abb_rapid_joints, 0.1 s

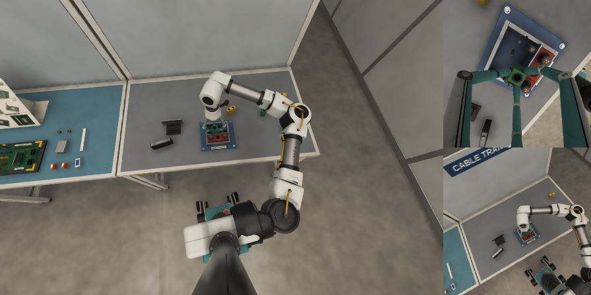R joints 96 34 -83 92 -89 98 66, 539 -81 103, 0 -1 -100, -99 14 0, 30, tips 0 -20 198, 19 10 199, -20 10 199. Torso joints 305. Base. Camera 96 -19 944, 35 -8 -93, -23 -97 0
MoveAbsJ [96.1,34.2,-83.3,92.0,-88.6,98.3,65.8], vmax, fine, tool0;
g_MoveTo 29.6;
Set_thumb [0.0,-20.0,198.2];
Set_index [18.9,10.2,198.9];
Set_middle [-19.6,10.3,199.0];
Set_torso [304.7];
Set_base [0.0,0.0,0.0];

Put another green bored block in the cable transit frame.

MoveAbsJ [95.1,34.2,-83.8,92.3,-89.5,97.2,66.0], vmax, fine, tool0;
g_MoveTo 14.4;
Set_thumb [0.0,-18.7,197.9];
Set_index [10.8,7.5,196.8];
Set_middle [-10.7,8.1,196.9];
